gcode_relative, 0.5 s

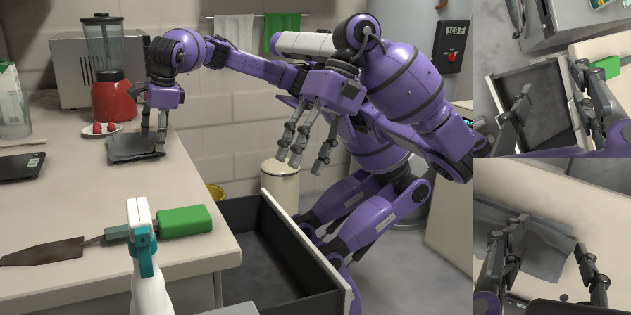R 714 69 972, 17 -16 -97, -4 98 -17, 76. L 484 522 1048, 45 13 -88, 89 -3 45, 56. Camera 805 1123 1327, -28 -88 -38, -95 30 -2

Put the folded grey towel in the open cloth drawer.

T1 G91 G1 X50.1 Y7.2 Z22.9
T2 G91 G1 X0.1 Y-0.1 Z0.0
